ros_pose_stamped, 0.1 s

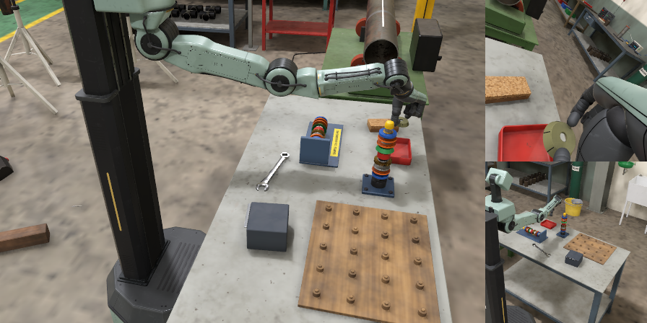R 878 170 124, 1 5 -100, 63 78 5, 22, tips 22 28 129, 23 84 131, 8 54 76, -13 51 68. Base. Camera 675 -1280 894, -21 80 -56, 97 24 -2
pose: {position: {x: 0.8778, y: 0.1704, z: 0.1236}, orientation: {x: -0.332, y: -0.943, z: -0.024, w: 0.001}}
gripper: {position: 0.0219}
thumb: {thumb_x: 0.0225, thumb_y: 0.0280, thumb_z: 0.1292}
index: {index_x: 0.0230, index_y: 0.0841, index_z: 0.1311}
middle: {middle_x: 0.0078, middle_y: 0.0539, middle_z: 0.0755}
ring: {ring_x: -0.0134, ring_y: 0.0514, ring_z: 0.0679}
base: {forward: 0.0000, left: 0.0000, turn_left: 0.000}

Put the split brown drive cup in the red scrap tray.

pose: {position: {x: 0.8778, y: 0.1694, z: 0.1045}, orientation: {x: -0.332, y: -0.943, z: -0.024, w: 0.001}}
gripper: {position: 0.0066}
thumb: {thumb_x: 0.0232, thumb_y: 0.0369, thumb_z: 0.1261}
index: {index_x: 0.0245, index_y: 0.0750, index_z: 0.1277}
middle: {middle_x: 0.0078, middle_y: 0.0540, middle_z: 0.0754}
ring: {ring_x: -0.0134, ring_y: 0.0516, ring_z: 0.0685}
base: {forward: 0.0001, left: 0.0000, turn_left: 0.000}
